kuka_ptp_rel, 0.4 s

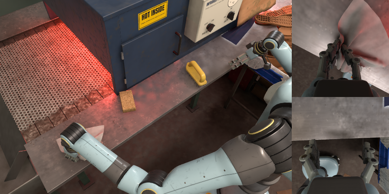R joints 2 21 129 18 -98 13, 432 -302 63, 46 -1 -89, 0 -100 1, 104. L joints 28 45 67 36 -83 14, 514 622 15, 22 14 -97, 50 -87 -1, 3. Torso joints 390. Camera 38 615 934, 47 -36 -81, -61 -79 0

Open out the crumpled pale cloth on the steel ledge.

R: PTP_REL {A1 0.01, A2 -0.05, A3 0.03, A4 -0.05, A5 -0.04, A6 -0.03}
L: PTP_REL {A1 -0.07, A2 0.02, A3 -0.38, A4 0.16, A5 0.40, A6 -0.48}
L: GRIP(4.5)
